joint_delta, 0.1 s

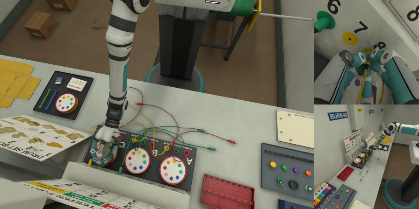R joints 17 81 74 -19 -48 110, 831 -155 126, 96 -4 -29, -9 -98 -17, 6, tips 0 -9 146, 11 -2 146, 6 10 146, -7 9 146, -9 -2 147. Torso joints 850. Base. Camera 808 116 819, -37 -15 -92, -24 97 -6

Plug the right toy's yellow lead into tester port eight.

R499502493501505500514t500484501i512495501m508509500r493511500l486495500
